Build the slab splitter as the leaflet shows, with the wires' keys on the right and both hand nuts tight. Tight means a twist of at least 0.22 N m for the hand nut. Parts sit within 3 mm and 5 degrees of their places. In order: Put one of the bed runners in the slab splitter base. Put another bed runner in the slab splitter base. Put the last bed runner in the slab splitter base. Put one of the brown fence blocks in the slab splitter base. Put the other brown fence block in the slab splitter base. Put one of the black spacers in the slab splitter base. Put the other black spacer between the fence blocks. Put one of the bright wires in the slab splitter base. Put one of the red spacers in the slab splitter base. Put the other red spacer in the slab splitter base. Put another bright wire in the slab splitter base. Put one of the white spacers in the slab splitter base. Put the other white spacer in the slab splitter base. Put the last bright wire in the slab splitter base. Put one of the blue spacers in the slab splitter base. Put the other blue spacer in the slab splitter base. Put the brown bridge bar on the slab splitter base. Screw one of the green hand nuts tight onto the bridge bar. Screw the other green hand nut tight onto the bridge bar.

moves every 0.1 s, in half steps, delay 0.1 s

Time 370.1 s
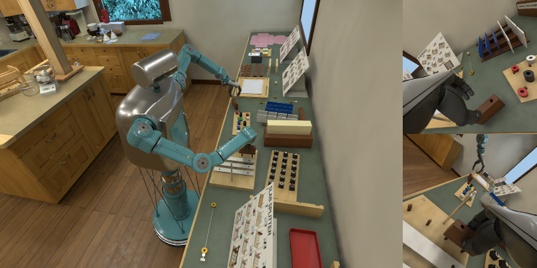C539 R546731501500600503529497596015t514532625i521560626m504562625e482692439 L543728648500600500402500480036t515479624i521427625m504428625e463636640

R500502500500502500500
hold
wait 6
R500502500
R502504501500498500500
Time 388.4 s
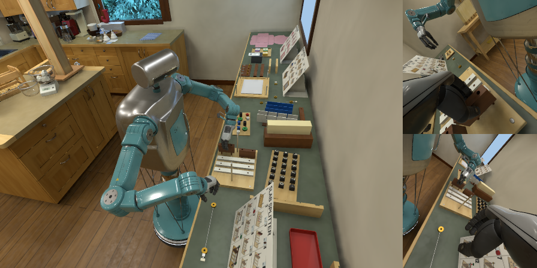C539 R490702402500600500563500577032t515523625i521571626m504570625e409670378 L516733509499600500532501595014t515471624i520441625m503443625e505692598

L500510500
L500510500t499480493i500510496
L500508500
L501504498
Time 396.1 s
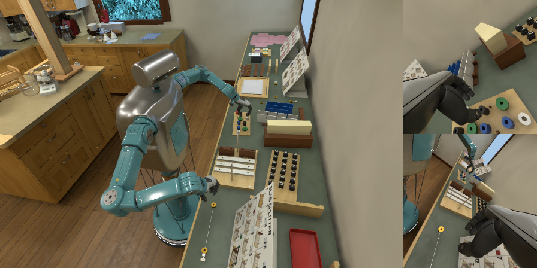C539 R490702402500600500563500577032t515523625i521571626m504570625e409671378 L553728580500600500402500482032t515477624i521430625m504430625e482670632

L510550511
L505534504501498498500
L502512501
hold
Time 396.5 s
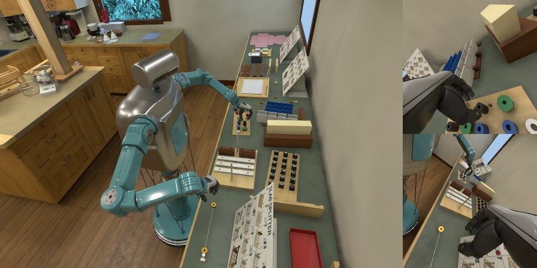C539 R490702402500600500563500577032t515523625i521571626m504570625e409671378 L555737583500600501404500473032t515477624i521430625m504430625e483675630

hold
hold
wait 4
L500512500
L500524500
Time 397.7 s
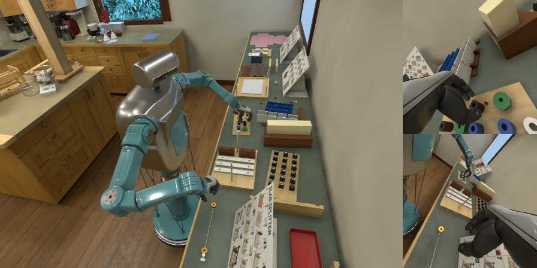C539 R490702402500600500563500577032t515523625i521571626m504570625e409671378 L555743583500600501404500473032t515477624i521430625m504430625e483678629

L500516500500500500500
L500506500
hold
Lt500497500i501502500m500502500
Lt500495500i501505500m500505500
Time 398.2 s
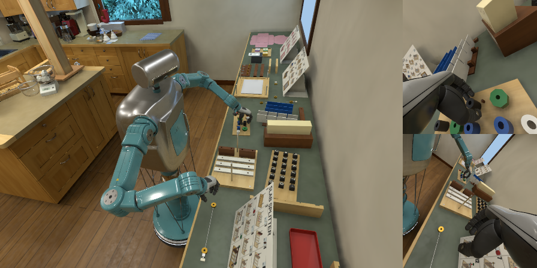C539 R490702402500600500563500577032t515523625i521571626m504570625e409671378 L555746583500600500404500473032t515477624i521430625m504430625e483679629

Li500505500
Lt500496500i500505500m500505500
Lt500496500i500505500m500505500
Li500505500m500505500
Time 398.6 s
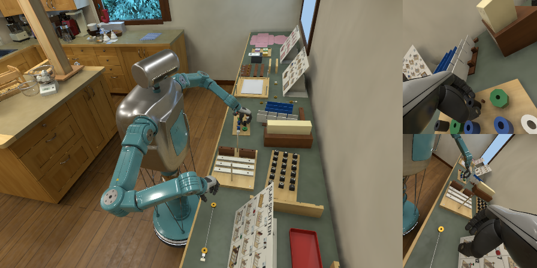C539 R490702402500600500563500577032t515523625i521571626m504570625e409671378 L555746583500600500404500473021t515471624i521436625m504436625e483679629

Lt500496500i500505500m500505500
Lt500501500i500505500m500499500
Lt500499500i500501500m500501500
Lt501493498i500504498m500503499
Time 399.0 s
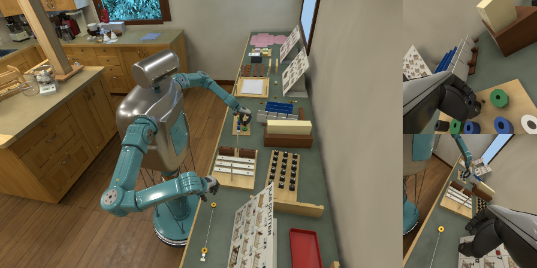C539 R490702402500600500563500577032t515523625i521571626m504570625e409671378 L555746583500600500404500473016t515471625i521440626m504438626e483679629

Lt501486496i499506497m500505498
Lt501491498i499504499m500503499
Lt501491498i499504499
Lt501489497i500507498m500504498
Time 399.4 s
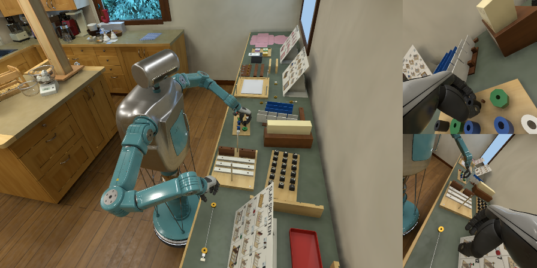C539 R490702402500600500563500577032t515523625i521571626m504570625e409671378 L555746583500600500404500473014t515469624i521440625m504439625e483679629

hold
hold
Lt500490497
hold
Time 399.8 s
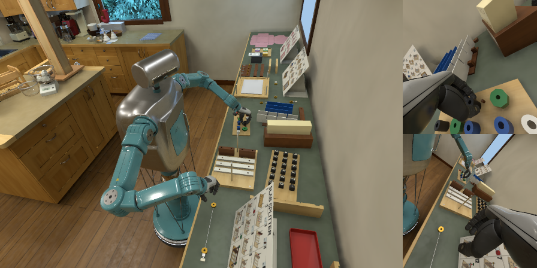C539 R490702402500600500563500577032t515523625i521571626m504570625e409671378 L555746583500600500404500473013t516468624i522441625m504439625e483679629

L500496500
L499464497
L498428495
L494410489
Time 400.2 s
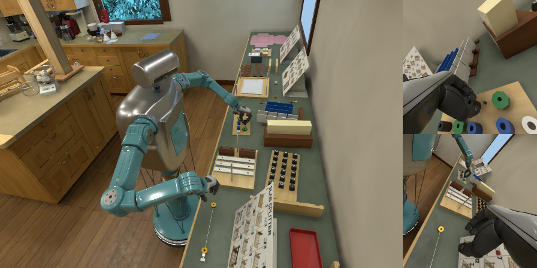C539 R490702402500600500563500577032t515523625i521571626m504570625e409671378 L555741582500600500404500473013t515468624i522441625m504439625e483678629

L491408481t500489497
L486410472500506500500t500487496i499508497m501505498
L483416464500514500500t501486496i499509497m501506498
L481424454499522502500t501485495i499509496
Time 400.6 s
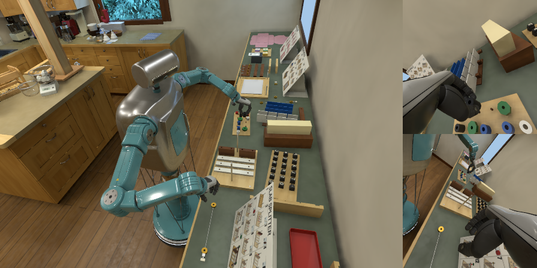C539 R490702402500600500563500577032t515523625i521571626m504570625e409671378 L552722577501600500403501476013t515468624i522441625m504439625e484672631

L479430445499528502500e519488491
L477438435500530500500e524496485
L475446429500528500500t501487496i499508498e532506477
L475456423500528500500t501490497i499506498m500505498
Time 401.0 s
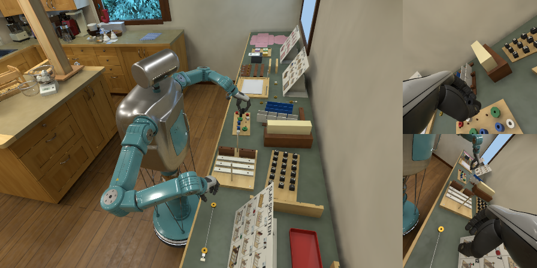C539 R490701402500600500563500577032t515523625i521571626m504570625e409670378 L548707565501600500400501496012t515468624i521441625m504439625e488670629

R500500500 L475466419500530500500
L476472412499530502500
L475478410499530502500
L475484410500530500500
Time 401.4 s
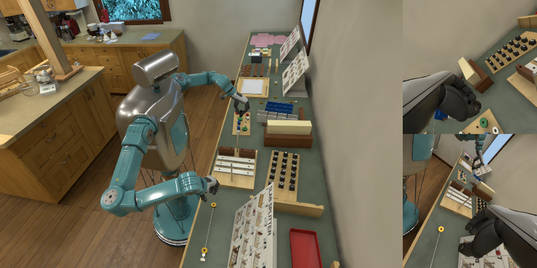C539 R490701402500600500563500577032t515523625i521571626m504570625e409670378 L542700547500600500401500517013t515468624i521441625m504439625e497674621

L474488412500530500500
L474492412498528499500
L475494410498528499500
L475496410500530500500
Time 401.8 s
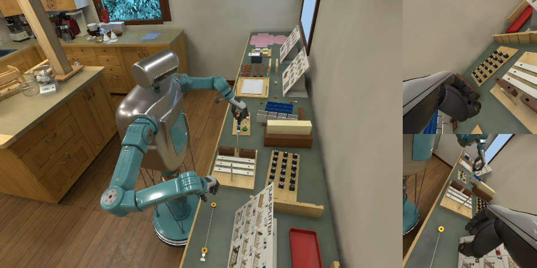C539 R490701402500600500563500577032t515523625i521571626m504570625e409670378 L537698528501600500407501538013t515468624i521441625m504439625e507678607

L475498410500530500500
L476498411498530499500e528502433
L477498413498530499500
L477500413500530500500
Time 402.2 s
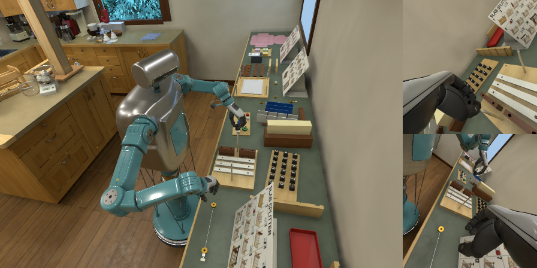C539 R490701402500600500563500577032t515523625i521571626m504570625e409670378 L532697509501600500418501557013t515468624i521441625m504439625e514680592

L477504409499528502500t500490497
L477506409497528501500
L476508411498530499500t500489497
L476508412498530499500t501487497i499507498m501506498
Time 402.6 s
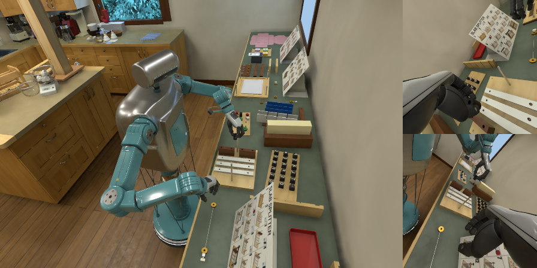C539 R490701401500600500563500577032t515523625i521571626m504570625e409670378 L527698490500600500432500574013t515468624i521441625m504439625e518681576

L476508412498528499500t501486495i499508497m501506497
L478510411498522499500t501485495i499509497m501507497
L478510411498516499500
L477516413i500509497
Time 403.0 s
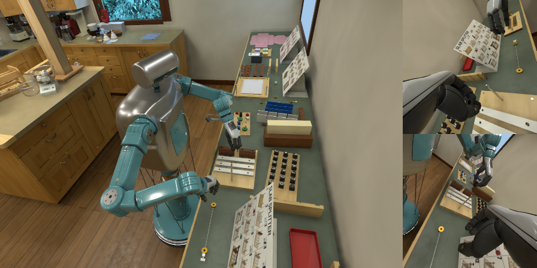C539 R490701402500600500563500577032t515523625i521571626m504570625e409670378 L522700471500600499447501585013t515468624i521441625m504439625e518681561

L477520420
L483516449
L493506482
Lt501488496i499507497m500506497
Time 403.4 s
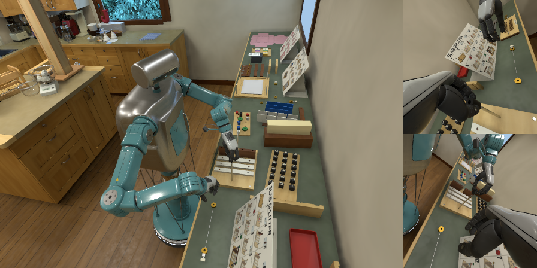C539 R490702401500600500563500577032t515523625i521571626m504570625e409670378 L518704457500600499449501586012t515468624i522442625m504439625e515681547

Lt501490497i499505498m500505498
hold
hold
hold
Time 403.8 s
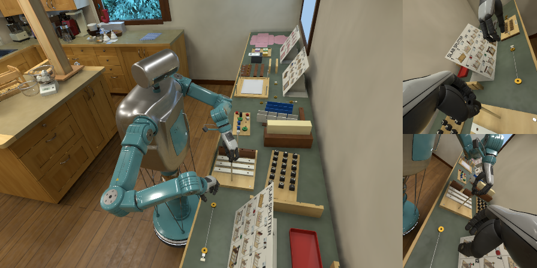C539 R490701401500600500563500577032t515523625i521571626m504570625e409670378 L518704457501600499449501586013t515468624i521441625m504439625e515681547

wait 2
L501504498501500498500
L502506496503500497500
L502508496503500497500
L502506496502500496500
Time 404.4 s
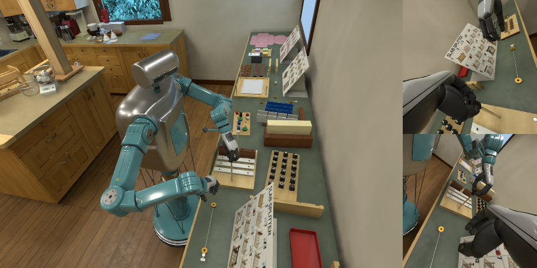C539 R490701402500600500563500577032t515523625i521571626m504570625e409671378 L518704457501600500449501586013t515468624i521441625m504439625e515681546

L501504498
hold
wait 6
L500502500
L500504500
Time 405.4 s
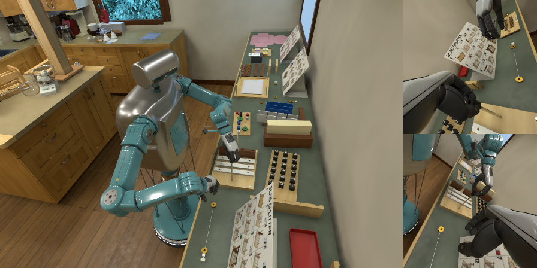C539 R490701402500600500563500577032t515523625i521571626m504570625e409670378 L518705457503600501449501586013t515468624i521441625m504439625e515681546

L500506500
L500508500
L500510500e501498503
L500510500
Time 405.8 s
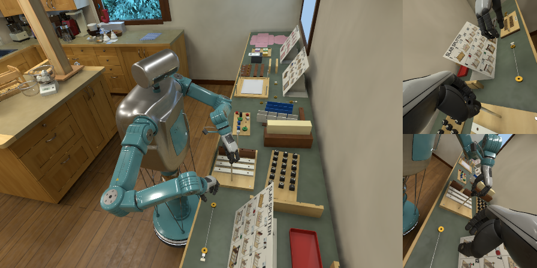C539 R490701402500600500563500577032t515523625i521571626m504570625e409670378 L518706457503600501449501586013t515468624i521441625m504439625e515682546

L500508500
L500508500
L500508500
L500508500
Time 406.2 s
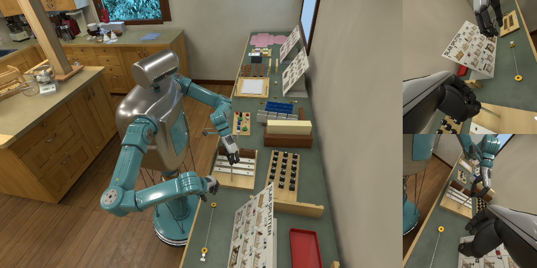C539 R490701402500600500563500577032t515523625i521571626m504570625e409670378 L518708457503600501449501586013t515468624i521441625m504439625e515682547

Lt501489497
Lt501490497
hold
hold
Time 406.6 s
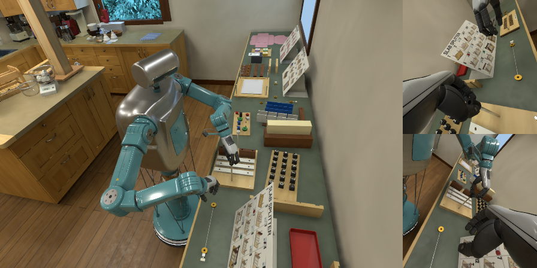C539 R490701402500600500563500577032t515523625i521571626m504570625e409670378 L518709457503600501449501586013t515468624i521441625m504439625e514682547

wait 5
L500514500
L500528500
L500534500
L500532500
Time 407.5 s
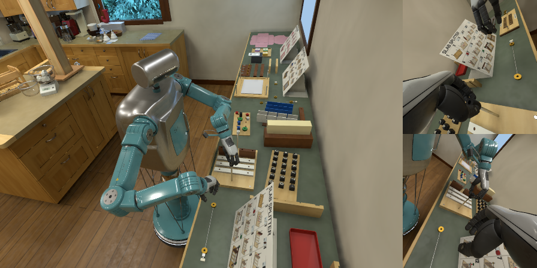C539 R490701402500600500563500577032t515523625i521571626m504570625e409670378 L518712457503600501449501586013t515468624i521441625m504439625e514684547

L499532497
L499532497
L500532500
L500532500t500488497i500505499m500506498
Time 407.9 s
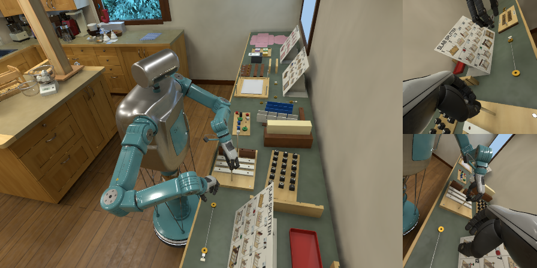C539 R490701402500600500563500577032t515523625i521571626m504570625e409670378 L518719457503600501449501586013t515469624i521441625m504439625e512687548

L498532499t500489497i500504499m500505498
L498528499
L498518499
hold
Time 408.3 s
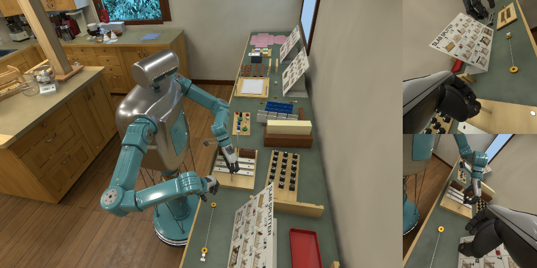C539 R490701402500600500563500577032t515523625i521571626m504570625e409670378 L518726457503600501449501586013t514468624i521441625m504439625e511690549

hold
Lt502487496i499506498m501506497
Lt502485496i499507498m501507497
Lt502484495
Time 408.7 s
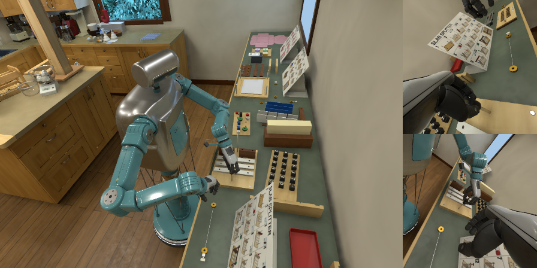C539 R490701402500600500563500577032t515523625i521571626m504570625e409670378 L518726457503600501449501586013t514468624i521442625m504439625e511691549

hold
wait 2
L500508500
L500512500t501488497i500506498m500506498
L500510500t500496499i500502499m500502499
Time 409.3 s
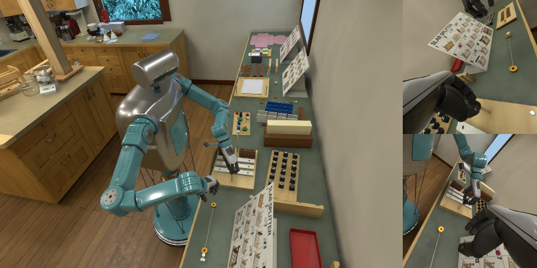C539 R490701402500600500563500577032t515523625i521571626m504570625e409670378 L518727457503600500449501586012t514468624i521442625m504439625e511691549

Lt500501500i500499500m500499500
Lt500501500i500498500
Lt500502500i500498500m500498500
Lt500502500i500497500m500498500
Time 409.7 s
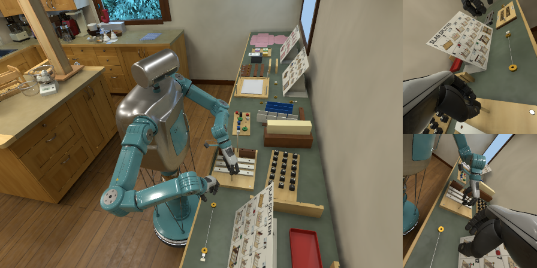C539 R490701402500600500563500577032t515523625i521571626m504570625e408670378 L518728457503600500449501586016t514470624i521440625m504438625e510692550

Lt500506500i500492500m500494500
Lt501506500i500492500m500493500
Lt501504500m500495500
Li500497500
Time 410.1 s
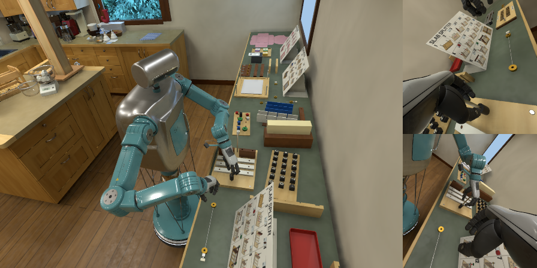C539 R490701402500600500563500577032t515523625i521571626m504570625e409670378 L518728457503600500449501586027t514475624i521434625m504432625e510692550

L500496500
L500474500
L500452500
L500440500
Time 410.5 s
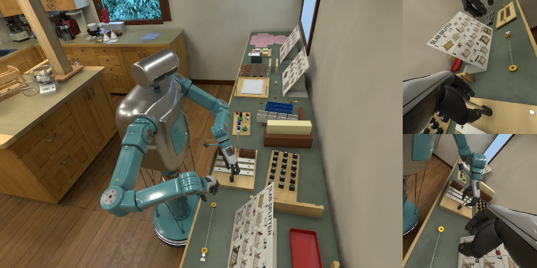C539 R490701402500600500563500577032t515523625i521571626m504570625e409670378 L518726457503600501449501586030t515476624i521431625m504430625e511691549

L499438502e517466492
L499438502
L500444500
L501466498
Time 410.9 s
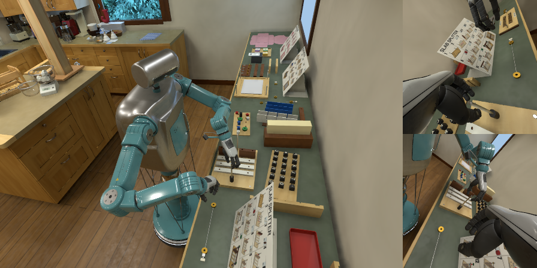C539 R490701402500600500563500577032t515523625i521571626m504570625e409670378 L518713457503600500449501586031t515476624i521431625m504430625e514684548

L500488500
hold
L500500500
L502498505
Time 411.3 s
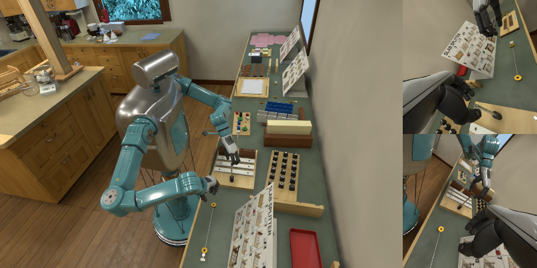C539 R490701402500600500563500577032t515523625i521571626m504570625e409670378 L518709457503600500449501586031t515476624i521431625m504430625e515682547

L509486535
L514474567500498500500
L516474586500494500500
L514482592502492501500
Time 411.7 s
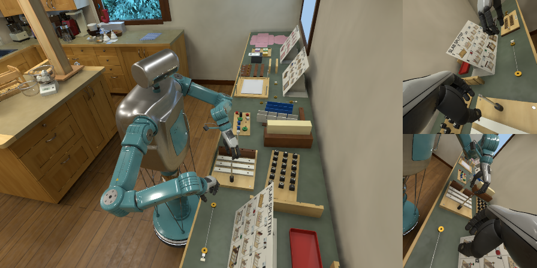C539 R490701401500600500563500577032t515523625i521571626m504570625e409670378 L520705466503600500448502585031t515476624i521431625m504430625e516682553

L516490592501490503500
L519494594501488503500e500498588
L521494595502488501500e496494588
L520494592500488500500e492494586
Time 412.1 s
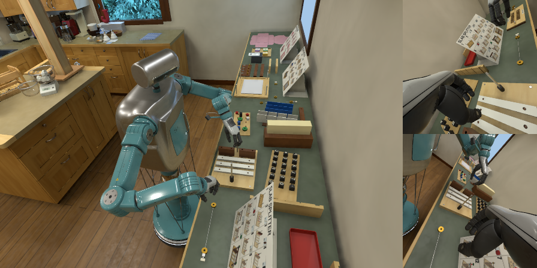C539 R490701401500600500563500577032t515523625i521571626m504570625e408670378 L524703486503600500441501581031t515476624i521431625m504430625e517682571

L519498590500488500500
L521500590502488501500
L522500593501490503500
L519502594501490503500
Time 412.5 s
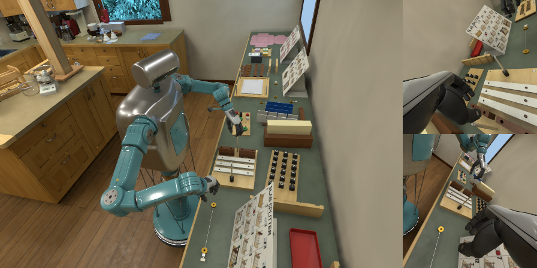C539 R490701402500600500563500577032t515523625i521571626m504570625e409671378 L528702506502600500434501576031t515476624i521431625m504430625e514681589

L520502592500488500500
L522504589500488500500
L520506588502488501500
L519506590502488501500
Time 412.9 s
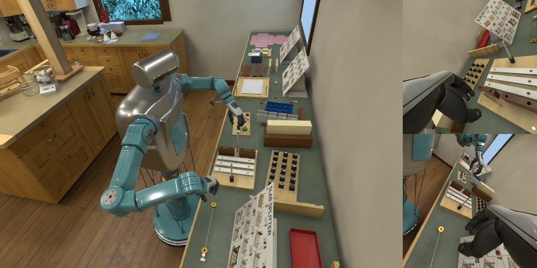C539 R490701402500600500563500577032t515523625i521571626m504570625e409671378 L532703525502600500429501570031t515476624i521431625m504430625e506679609

L518510591500490500500
L521512590499490502500
L521512590499488502500
L521512590500488500500
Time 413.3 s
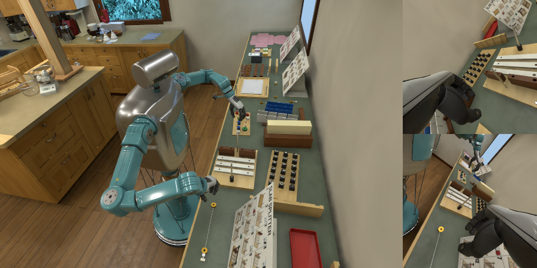C539 R490701402500600500563500577032t515523625i521571626m504570625e409671378 L536705544501600500423501564031t515476624i521431625m504430625e493672625

L519514590502488501500
L517518591502488501500
L518520591500488500500
L523522591500488500500
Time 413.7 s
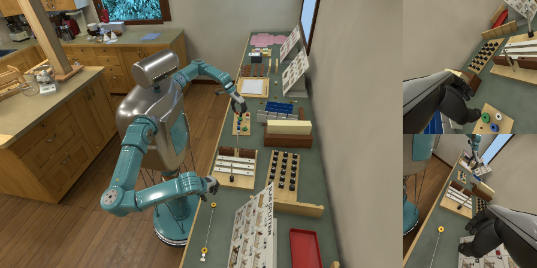C539 R490701402500600500563500577032t515523625i521571626m504570625e409671378 L540708564501600501418500557031t515476624i521431625m504430625e479660636

L523522591500488500500
L520524592500490500500
L521528590500490500500
L520534588499488502500
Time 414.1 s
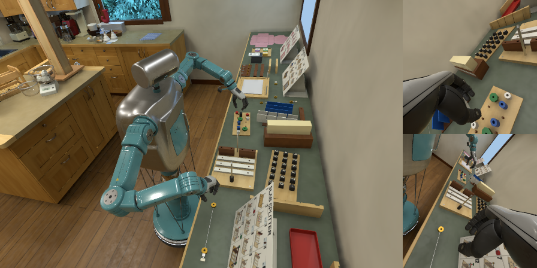C539 R490701402500600500563500577032t515523625i521571626m504570625e409671378 L545713583501600500414500550031t515476624i521431625m504430625e470648639

L519542585499488502500
L519546581500488500500
L519552574
L517560565502496501500
